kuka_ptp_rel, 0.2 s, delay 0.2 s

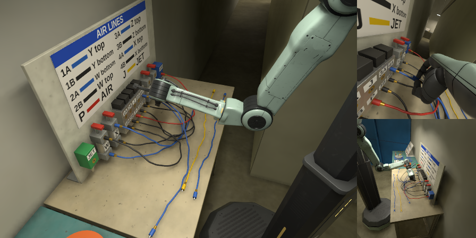R joints -48 11 93 -50 -91 98, 553 270 123, 36 7 -93, 61 -77 18, 0, tips 22 50 129, 24 76 131, 8 54 75, -14 52 67. Torso joints 794. Base. Camera -246 604 762, 66 -36 -66, -48 -88 0

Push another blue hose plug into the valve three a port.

PTP_REL {A1 0.19, A2 1.12, A3 -2.39, A4 0.34, A5 1.10, A6 0.57}
GRIP(0.5)
SET_thumb({thumb_x 1.2, thumb_y 4.2, thumb_z -4.1})
SET_index({index_x 0.8, index_y -3.4, index_z -3.2})
